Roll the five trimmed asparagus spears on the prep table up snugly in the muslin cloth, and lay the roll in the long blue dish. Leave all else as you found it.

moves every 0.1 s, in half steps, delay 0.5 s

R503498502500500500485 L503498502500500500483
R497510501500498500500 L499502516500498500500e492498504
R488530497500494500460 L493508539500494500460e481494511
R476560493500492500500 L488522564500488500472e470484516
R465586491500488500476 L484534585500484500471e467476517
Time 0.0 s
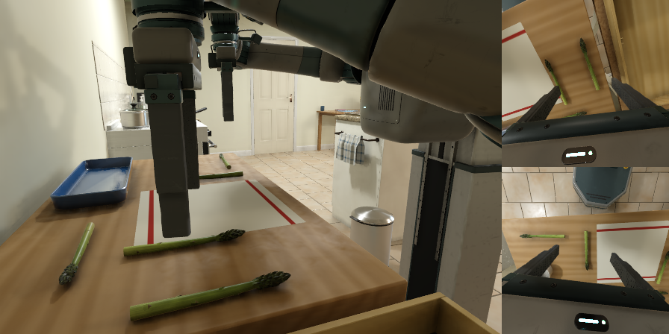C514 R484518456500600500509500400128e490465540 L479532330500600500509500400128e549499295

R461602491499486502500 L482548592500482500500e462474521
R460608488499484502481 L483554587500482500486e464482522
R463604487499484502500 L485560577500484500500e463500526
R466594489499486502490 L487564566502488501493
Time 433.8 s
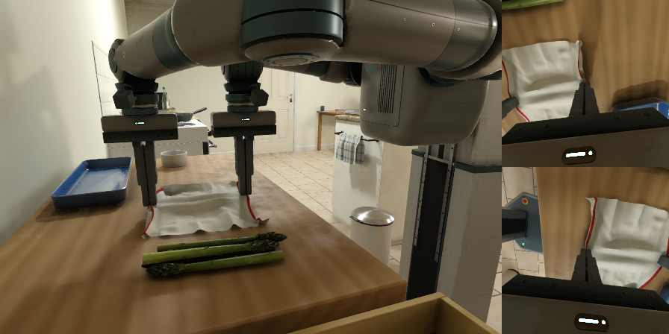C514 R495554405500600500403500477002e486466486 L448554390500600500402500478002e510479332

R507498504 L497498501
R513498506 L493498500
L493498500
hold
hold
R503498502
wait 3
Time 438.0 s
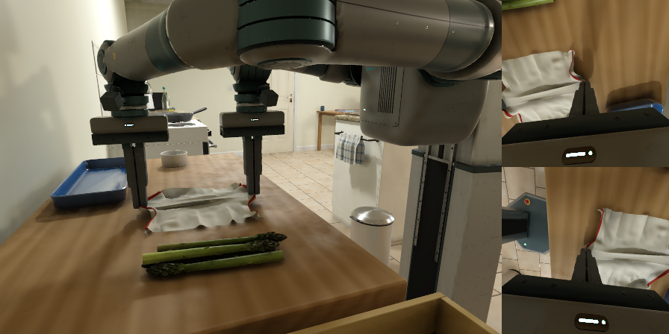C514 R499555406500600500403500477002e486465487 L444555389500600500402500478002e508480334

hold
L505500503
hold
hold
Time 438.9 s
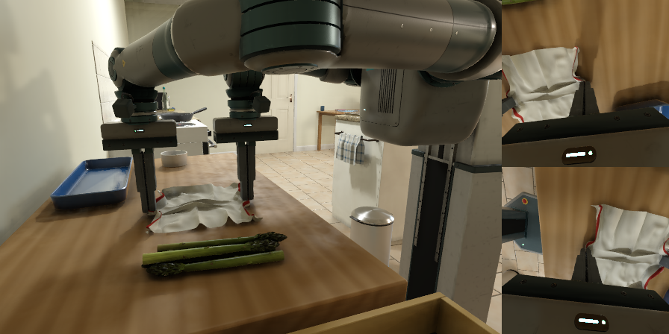C514 R496557405500600500403500477002e486468486 L447557390500600500402500478002e509482333

R502498501499502502511 L502496504500500500511
hold
hold
R503498502500500500500 L502498501
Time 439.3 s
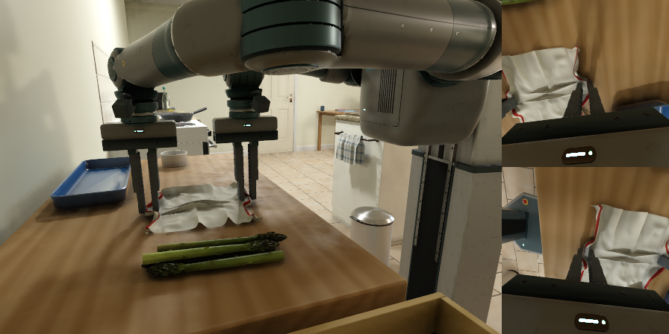C514 R496557405501600500403501477009e486468486 L447557390500600500402500478009e509482332

L502498501
hold
hold
hold
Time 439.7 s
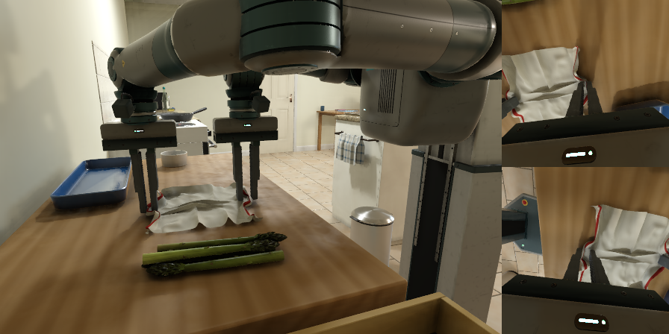C514 R496557404500600499403500478021e486468486 L447557390500600500402500478009e509482333

R501498503500500500508 L503496502500500500508
R501492503 L503492502
R501486503 L503486502
R502480504 L503478502
R502476504 L502472501
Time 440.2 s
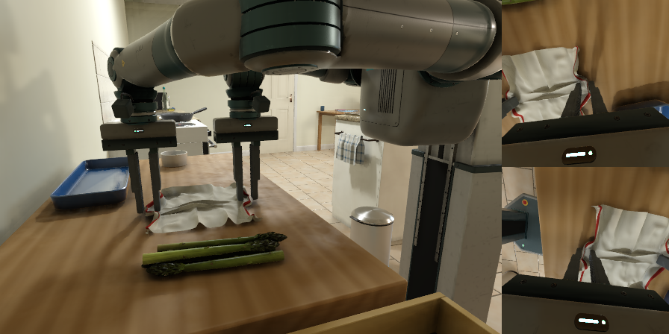C514 R496557404500600500403500478021e486468486 L447557390500600500402500478020e509482333

R504472505 L503466499e498482503
R502470504500500500505 L504462498500500500506e502478501
R500472507 L507466493
R499480512500498500505 L508474488500498500506
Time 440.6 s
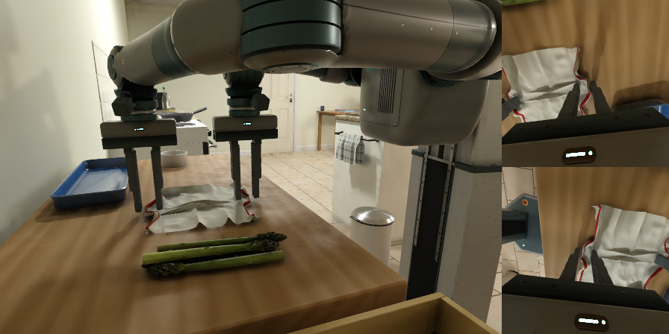C514 R496556405500600500403500478029e486467486 L447556390500600500402500478028e509481332

R497480519e499486519 L509478479
R494484527500498500505 L513482470500496500505
R490488537500498500500 L517486463
R488490543500498500504 L521488458500498500505
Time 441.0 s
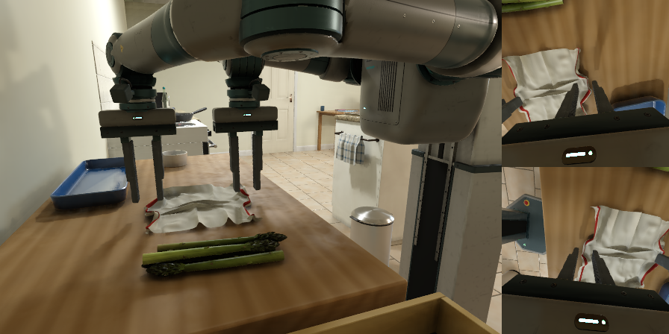C514 R496552405501600500403500478034e486464487 L448551390500600500402500478034e510478332

R486490546 L519490457500498500500
R484488549500498500505 L521490458498498499506
R485490548 L520492463
R484494545500496500506 L520494470500498500506
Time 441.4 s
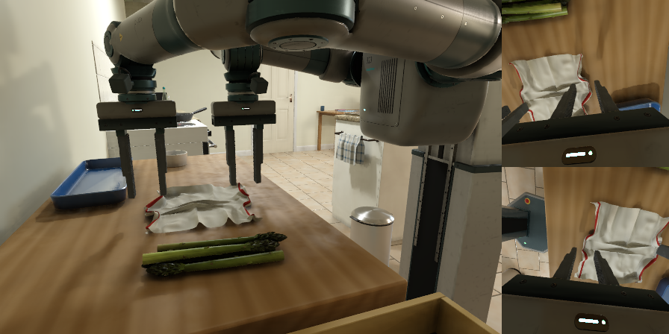C514 R495549408500600500403500477044e486462490 L449548386500600500403500477045e512476329

R484498538 L523496477500498500500
R483500532502498501507 L526498483500498500507
R479500527 L535500487
R474500524500500500508 L540500491500500500506
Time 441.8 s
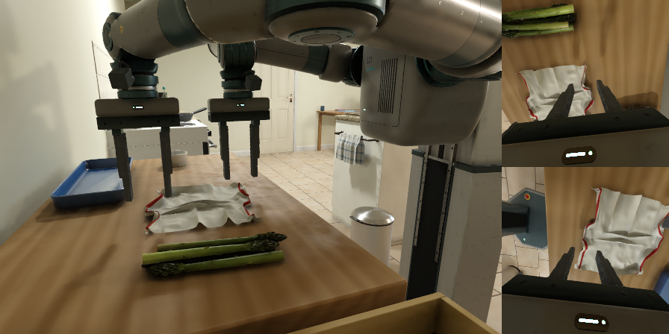C514 R492547416501600499403500475053e486461497 L452546378500600500403500476056e516476323

R467500521 L546500492
R460500517500500500507 L547500495500500500506
R456502512 L547502498e518496481
R456504504500500500506 L547504502500500500505
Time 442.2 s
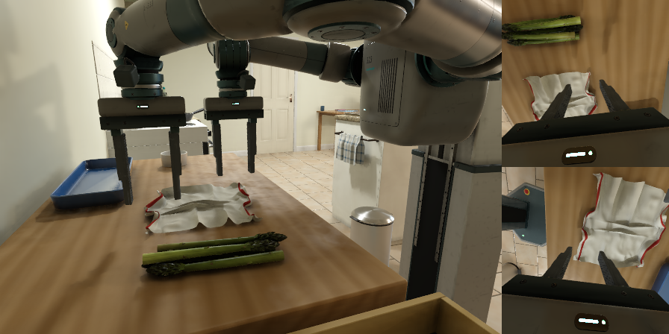C514 R489547422500600500403500474066e485461504 L456546374500600500403500475069e519476318

R460504499 L545504504
R462506496500500500503 L545504508498500499503
R463508494 L545506511
R462512492499500502503 L544512513499500497503
